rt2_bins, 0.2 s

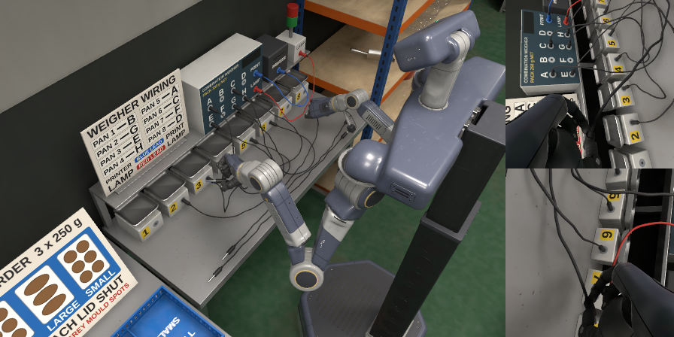R 510 -316 72, 50 -52 -70, 65 75 -10, 3, tips 17 34 106, 19 59 108, 7 45 63, -10 43 56, -22 42 51. L 458 311 258, 57 40 -71, -57 82 1, 3, tips 18 -34 106, 18 -58 108, 7 -45 62, -10 -43 56, -22 -42 51. Base. Camera -145 917 1236, 42 -53 -74, -79 -62 -1

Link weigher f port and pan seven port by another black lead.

0 131 127 127 127 131 145 255 128 128 128 128 128 128 128 128 128 128 128 128 128 128 128 133 104 152 127 129 109 255 128 130 130 128 126 130 128 128 128 128 128 128 128 128 128 128 128 128
